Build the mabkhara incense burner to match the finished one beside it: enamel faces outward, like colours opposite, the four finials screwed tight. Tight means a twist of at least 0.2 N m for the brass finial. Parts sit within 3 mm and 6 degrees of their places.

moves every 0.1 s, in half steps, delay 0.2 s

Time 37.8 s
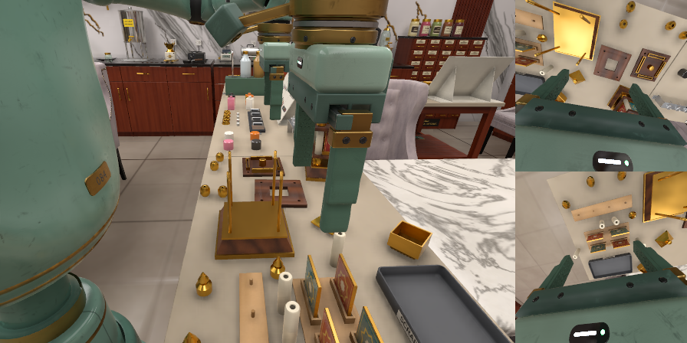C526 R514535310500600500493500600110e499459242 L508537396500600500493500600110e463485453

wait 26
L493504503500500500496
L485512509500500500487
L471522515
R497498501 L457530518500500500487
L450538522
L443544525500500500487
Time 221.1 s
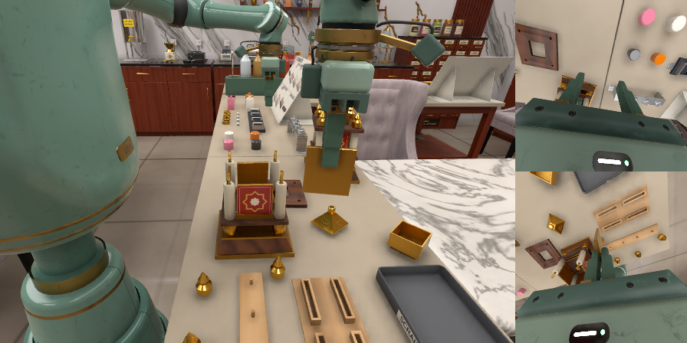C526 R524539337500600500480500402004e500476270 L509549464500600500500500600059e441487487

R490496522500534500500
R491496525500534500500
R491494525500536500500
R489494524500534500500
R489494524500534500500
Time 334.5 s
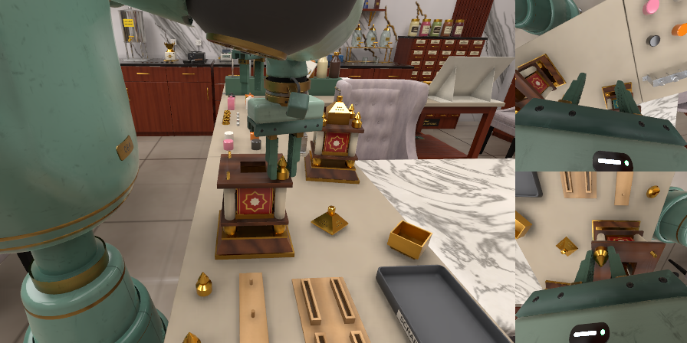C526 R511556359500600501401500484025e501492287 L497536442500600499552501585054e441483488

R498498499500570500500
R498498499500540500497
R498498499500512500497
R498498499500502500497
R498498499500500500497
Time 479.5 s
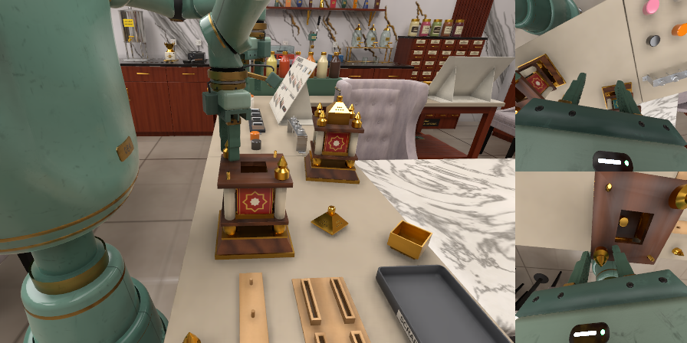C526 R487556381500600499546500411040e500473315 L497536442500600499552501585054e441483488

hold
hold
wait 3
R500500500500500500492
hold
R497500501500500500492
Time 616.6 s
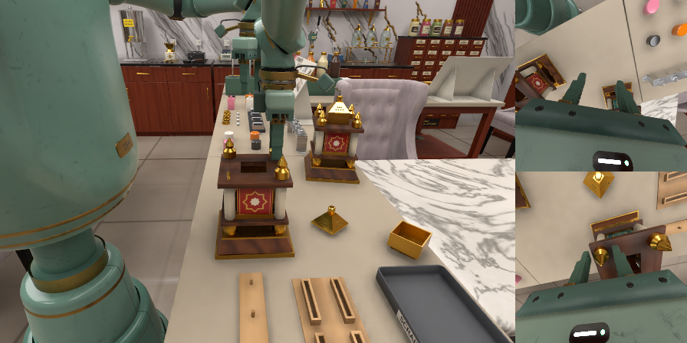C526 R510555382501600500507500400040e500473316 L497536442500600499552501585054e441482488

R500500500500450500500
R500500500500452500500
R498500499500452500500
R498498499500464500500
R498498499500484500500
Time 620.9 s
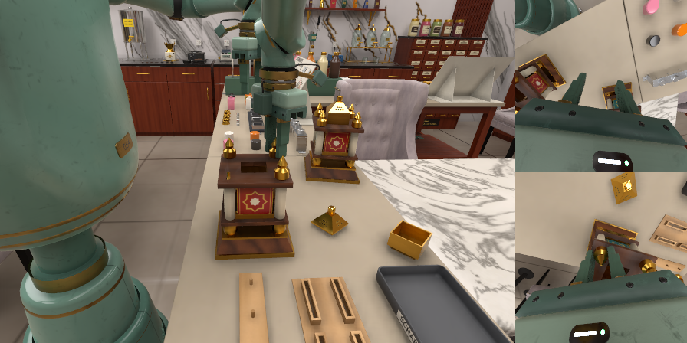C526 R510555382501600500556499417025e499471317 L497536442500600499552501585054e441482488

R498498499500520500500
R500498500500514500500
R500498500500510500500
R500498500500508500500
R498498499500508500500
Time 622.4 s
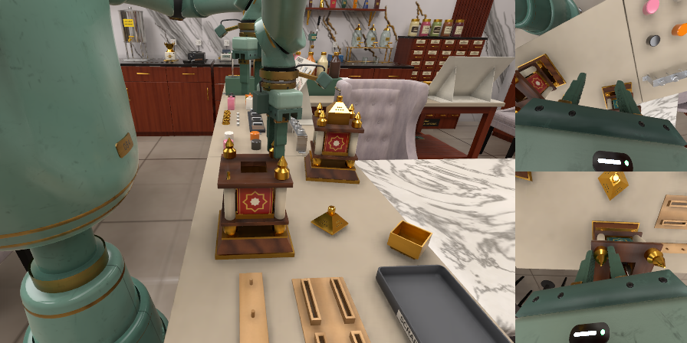C526 R510555382500600500531500405025e499472316 L497536442500600499552501585054e441482488

R498498499500508500500
R498498499500508500500
R498498499500510500500
R498498499500498500500
hold
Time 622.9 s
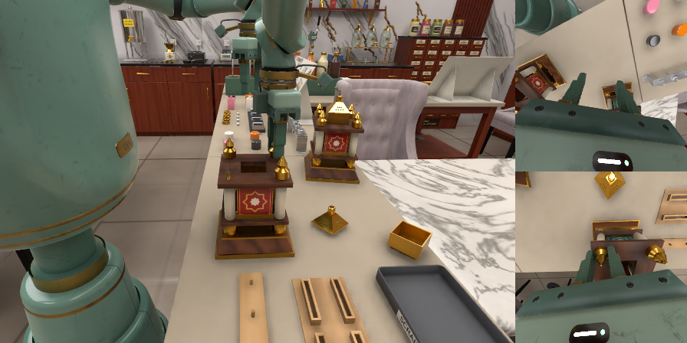C526 R510555382500600500525500403025e499472316 L497536442500600499552501585054e441482488

hold
hold
hold
R498498499500498500515
hold
hold
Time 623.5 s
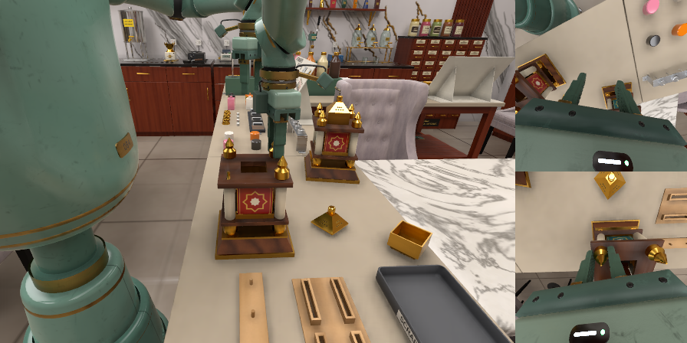C526 R510555382500600500526500403026e499472316 L497536442500600499552501585054e441482488

R500500500
hold
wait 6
R500490500 Le502508501
R500478500500500500505
R500464500
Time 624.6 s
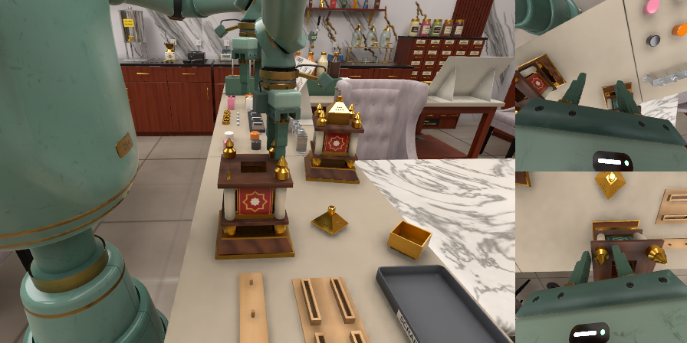C526 R510555382500600500527500404040e500472316 L497536442500600499552501585054e441483488

R501450496
R495448482500498500500
R493452467500494500500
R492470442500490500500
R489488421500488500500
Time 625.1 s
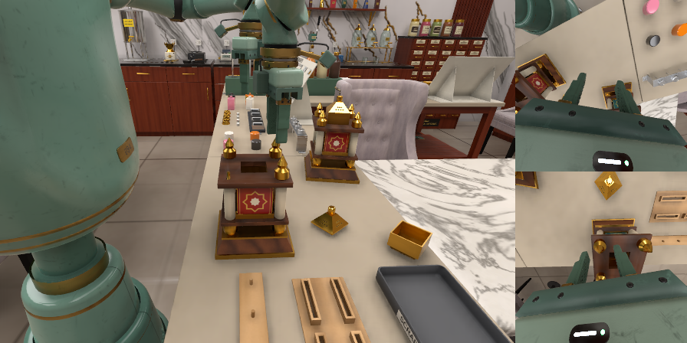C526 R510544380501600500528500404045e500464311 L497536442500600499552501586054e441483488

R485498414499486502500
R481500409499486502500
R481502409499486502500
R481502411499486502500
R481506411499486502500
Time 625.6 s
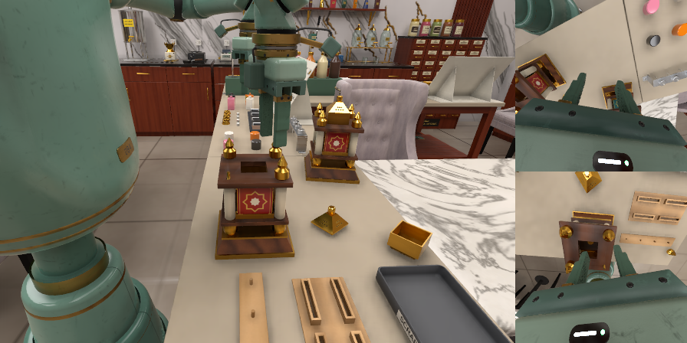C526 R506541358501600501539500408045e501459288 L497536442500600499552501585054e441483488

R484512415500486500500
R485524414499486502500
R485532416497486501500
R486534419497488501500
R485532421500488500500
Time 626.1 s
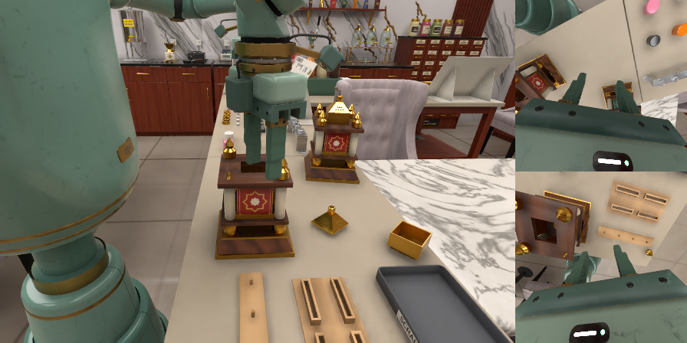C526 R502545334500600501552500414045e497459267 L497536442500600499552501585054e441483488

R483534420500486500500
R482536421500486500500
R482538421499488502500e459538428
R485538424497488501500e451558422 Le500500500
R487542422498486499500e441562423
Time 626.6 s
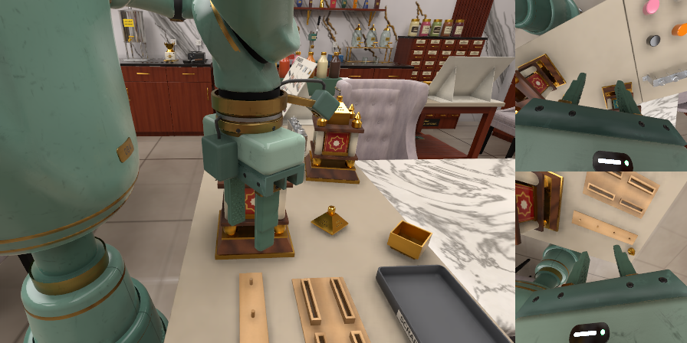C526 R498555312500600501562500422045e488465247 L497536442500600499552501586054e441484488

R485544421500486500500e436548434
R485546424500488500500e435542443
R492540428498488499500
R489546436498488499500e448530463
R488552445500490500500
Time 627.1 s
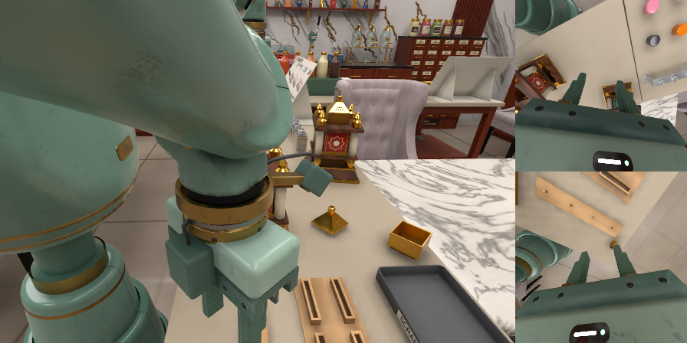C526 R494567290500600501572500430045e471477230 L497536442500600499552501585054e441483488

R493564467
R496572488
R499564502
R501548503
R502532501
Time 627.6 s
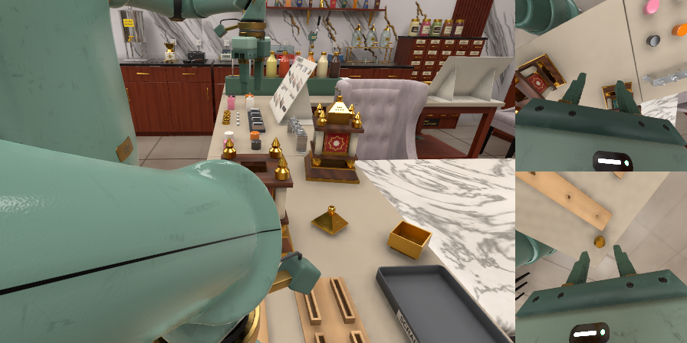C526 R492584281500600500576501434045e468486229 L497536442500600499552501586054e441483488

R500518500
R499506502
hold
hold
R500500500
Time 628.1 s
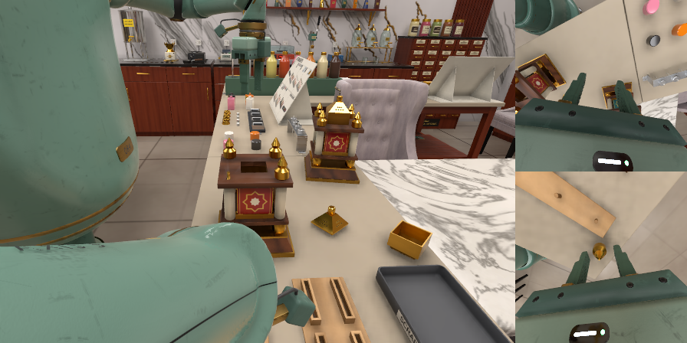C526 R493590281500600500576500434045e469489231 L497536442500600499552501585054e441483488

R500502500
R496508499
R493514500
R496516499
R498516499
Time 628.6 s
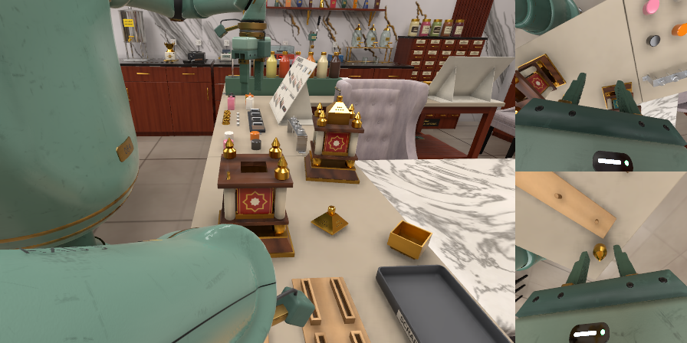C526 R492592281500600500575500434045e470490231 L497536442500600499552501585054e441483488

R500512500
R500508500
hold
hold
hold
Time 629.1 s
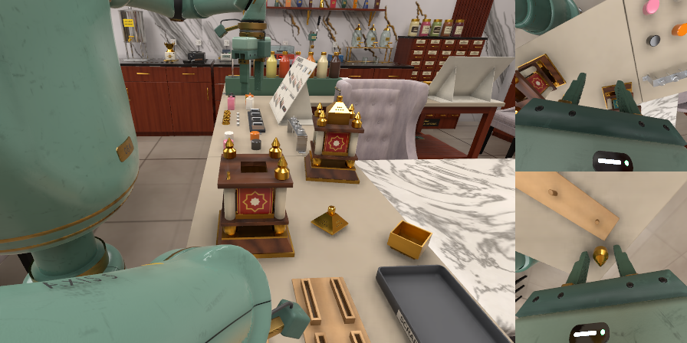C526 R492595281500600500575500434045e470492232 L497536442500600499552501585054e441483488

R499498502500500500474
hold
R500500500
hold
hold
hold
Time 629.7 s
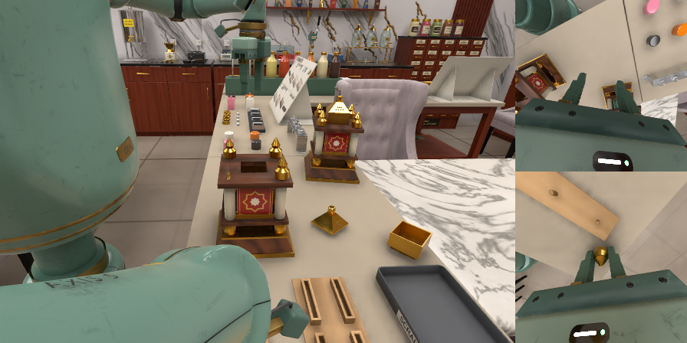C526 R492595281500600500576500434025e470492232 L497536442500600499552501585054e441483488

R498490499
R497478501
R499460502
R501444503
R499430504
R498424506500498500500
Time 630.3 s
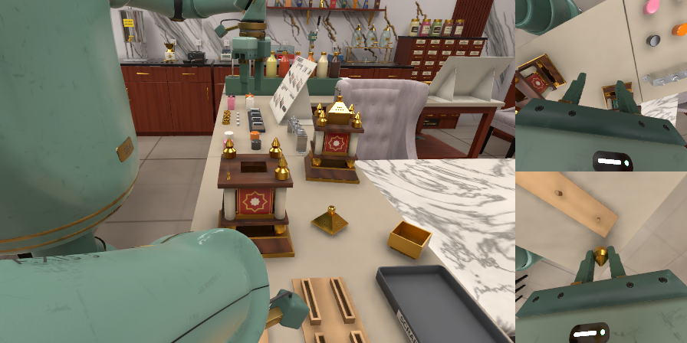C526 R492589281500600500576500434025e468487229 L497536442500600499552501585054e441483488

R497436515499486502500e501468496
R497456527499474502500
R498466532500468500500
R499472535500466500500
R499474535500466500500
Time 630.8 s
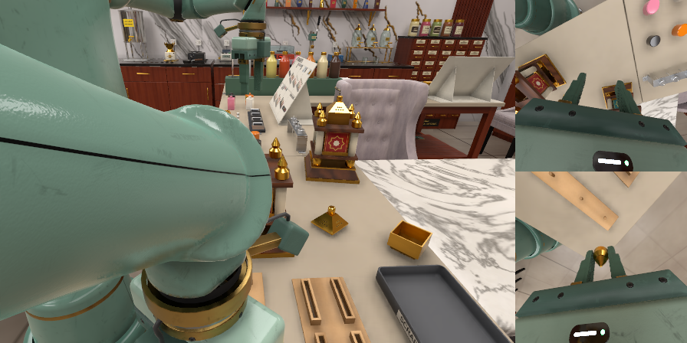C526 R491572286500600500584500445025e468480228 L497536442500600499552501586054e441483488

R498472537500468500500
R499470538500468500500
R501472539500466500500
R502474537500466500500
R501474534500468500500
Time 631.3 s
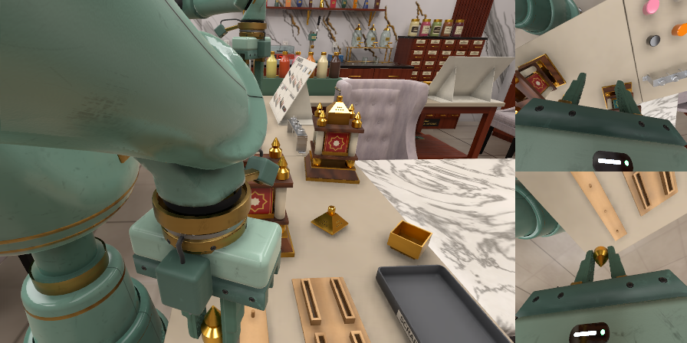C526 R491564296500600500597500475025e476476234 L497536442500600499552501586054e441483488

R499470535500468500500
R498470537500466500500e530474531
R496472538500466500500
R497472541500468500500
R498470539500468500500
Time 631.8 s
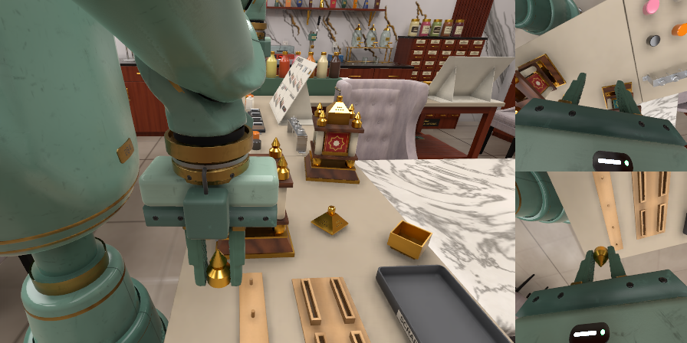C526 R491557306500600500600500507025e484470242 L497537442500600499552501585054e441484488

R499470538500466500500
R498472537502466501500
R496472538501466503500
R498472537500468500500
R497476534500468500500
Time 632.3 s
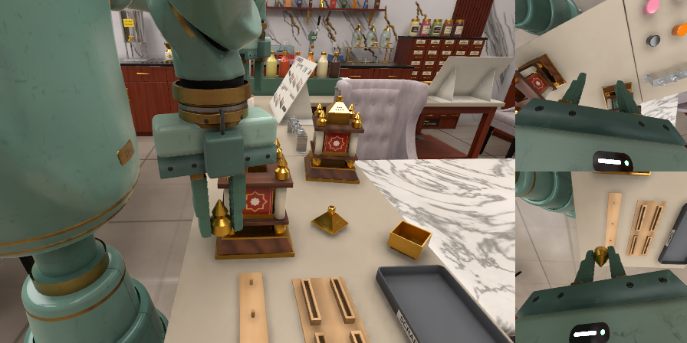C526 R490549317500600500592500539025e490464252 L497536442500600499552501585054e441484488

R496480536500466500500
R496482538500468500500
R496488538500468500500
R498496539500466500500
R498498539502466501500
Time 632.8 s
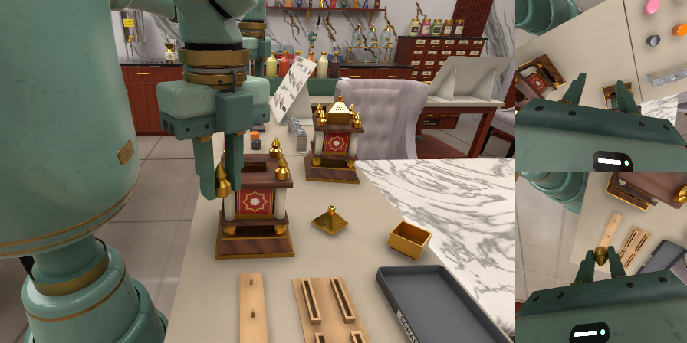C526 R489543327500600499575500566025e495460262 L497536442500600499552501585054e441484488

R499498538502468501500
R499500538500468500500
R498500539500466500500
R498500539501466498500
R499500538501468498500
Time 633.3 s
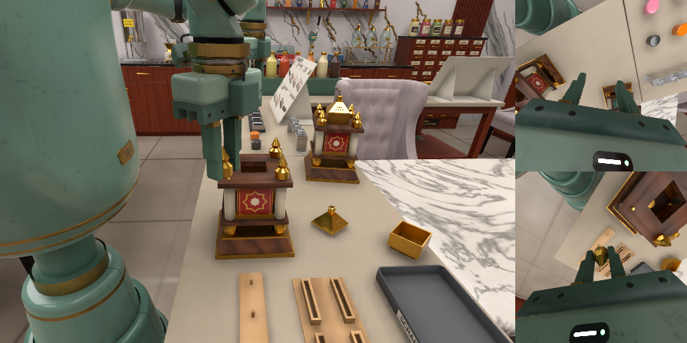C526 R489543338500600499550501586025e499459274 L497536442500600499552501585054e441484488

R499498535500468500500
R498498537500466500500
R496498538502466501500
R496498538502468501500
R499502538500468500500
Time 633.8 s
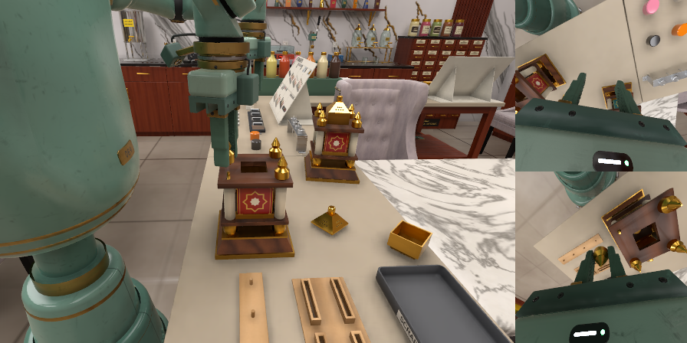C526 R489543349500600500520500598025e501458285 L497536442500600499552501585054e441484488

R499510535500468500500
R498522525501478498500
R497532512501490498500
R498528503500496500500
R500518500
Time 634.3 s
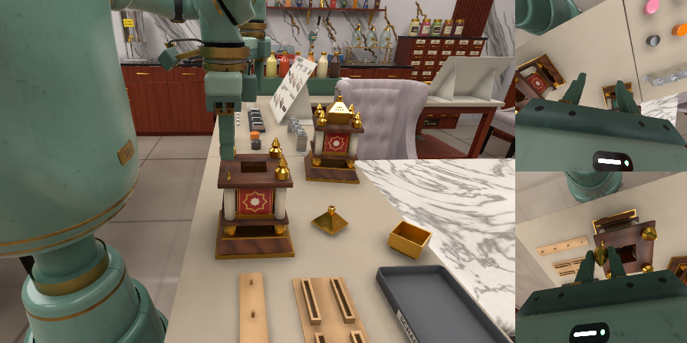C526 R488547358500600500494500600025e502461295 L497536442500600499552501585054e441484488

R500508500
hold
hold
hold
R498500499
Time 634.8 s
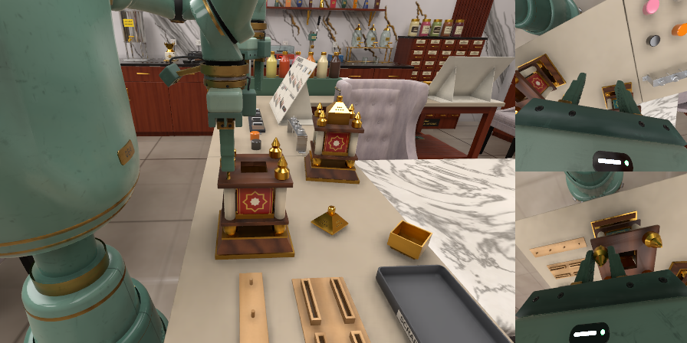C526 R488551358500600500493500600025e502462295 L497536442500600499552501585054e441484488

R498504499
R498506499
R501506498
R501506498
R500508500
R501510503
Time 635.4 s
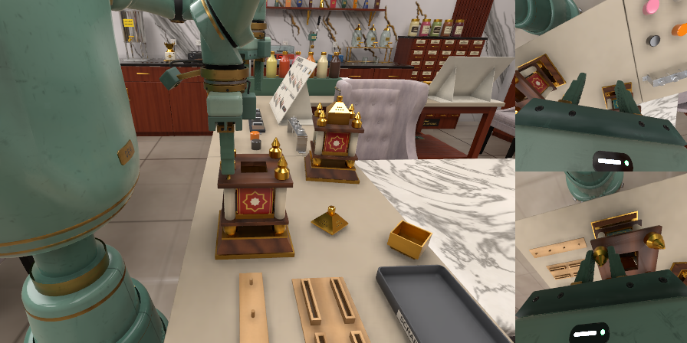C526 R489553358500600500493500600025e502463295 L497536442500600499552501586054e441484488

R501508503
R500506500
R498504499
R498502499
R500502500
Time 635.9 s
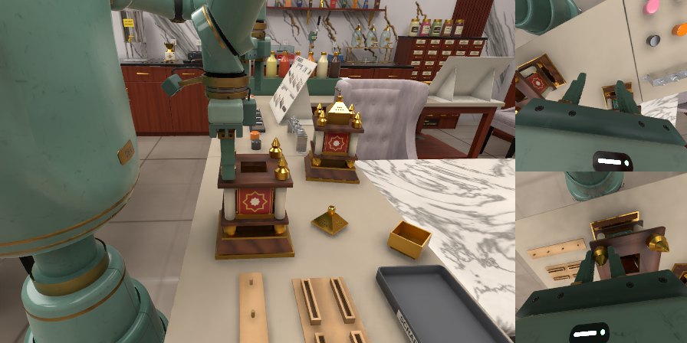C526 R489555358500600500493500600025e503465296 L497536442500600499552501585054e441484488

R500498500
hold
hold
hold
hold
hold
R499498502500500500506
hold
hold
hold
hold
R500498500
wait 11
R500498500500508500500
R500498500500520500500
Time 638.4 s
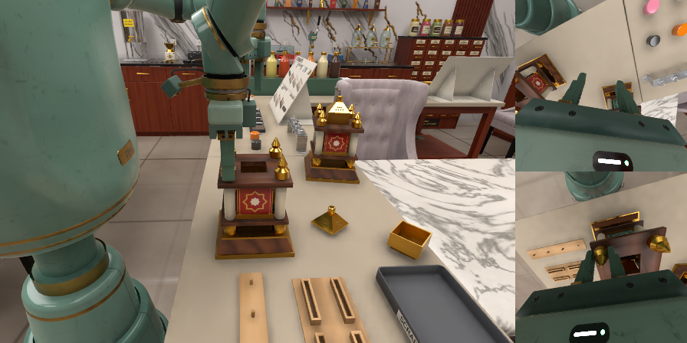C526 R489555358500600500493500600025e503465296 L497536442500600499552501585054e441484488

R500498500500526500500
R500498500500530500500
R500498500500530500500
R500498500500530500500
R500498500500530500500
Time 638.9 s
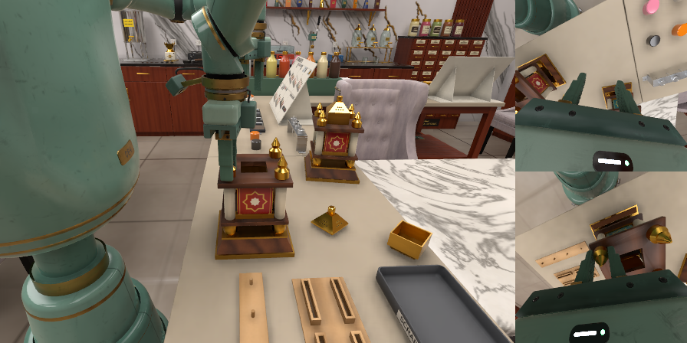C526 R489555358500600500514500599025e503467295 L497536442500600499552501585054e441484488

R500498500500530500500
R500498500500530500500
R500498500500530500500
R500498500500530500500
R500498500500530500500
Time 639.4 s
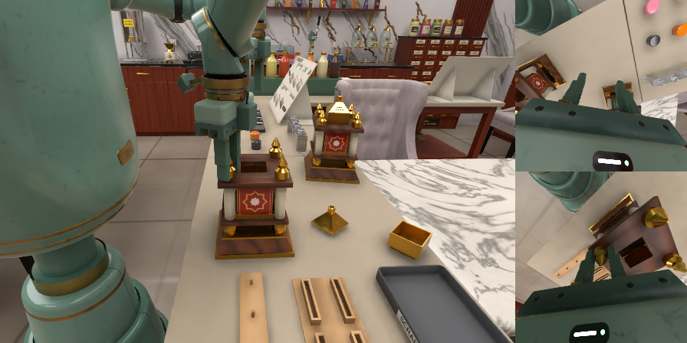C526 R489555358500600500542500591025e503469294 L497536442500600499552501585054e441484488

R499498502500528500500
R499498502500530500500
R499498502500530500500
R500498500501530498500
R500498500500528500500
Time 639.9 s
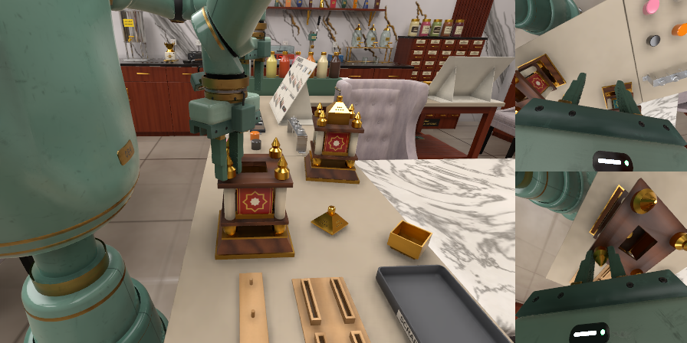C526 R489555358500600500567500574025e503471293 L497536442500600499552501585054e441484488

R500498500500530500500
R500498500500522500500
R500498500500510500500
hold
hold
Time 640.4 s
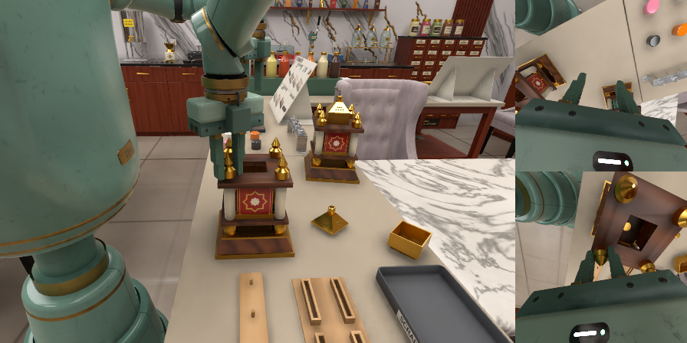C526 R489555358500600500583500556025e503472293 L497536442500600499552501586054e441484488

R500498500500504500500
R500498500500532500500
R500498500500560500500
R500498500501572498500
R500498500501572498500
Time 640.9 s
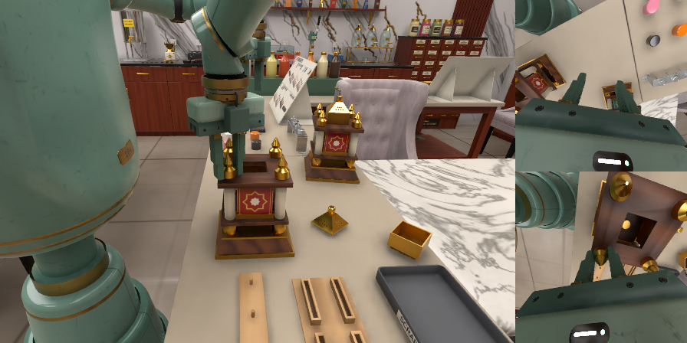C526 R489555358500600500591500541025e503474292 L497536442500600499552501585054e441484488

R500498500500572500500
R500498500500574500500
R500498500500574500500
R500498500500574500500
R500498500500572500500
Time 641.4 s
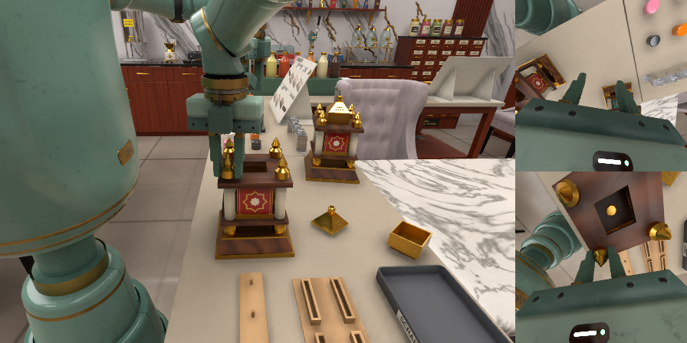C526 R489555358500600500596500472025e503480290 L497536442500600499552501585054e441484488

R500498500500572500500
R500498500500574500500
R500498500500574500500
R500498500500572500500
R500498500500572500500
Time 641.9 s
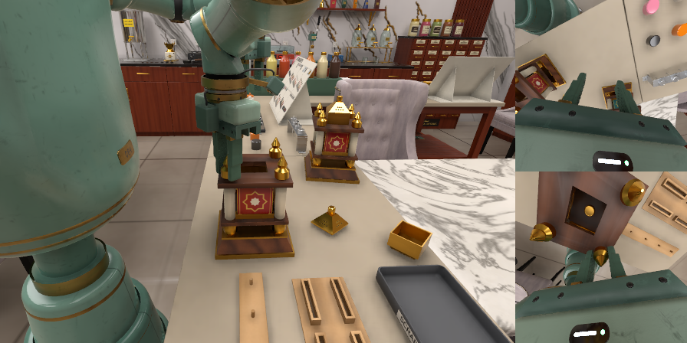C526 R489555358500600500554500416025e502487288 L497536442500600499552501585054e441484488

R500498500500572500500
R500498500500574500500
R500498500500574500500
R500498500500574500500
R500498500500572500500
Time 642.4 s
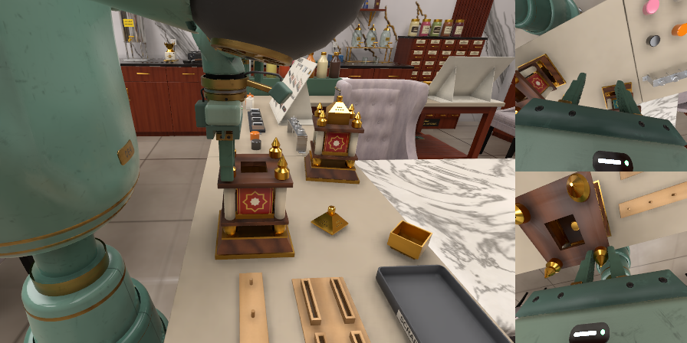C526 R489555358500600500486500401025e501494287 L497536442500600499552501586054e441484488

R500498500500572500500
R500498500500574500500
R500498500500572500500
R500498500500572500500
R500498500500574500500
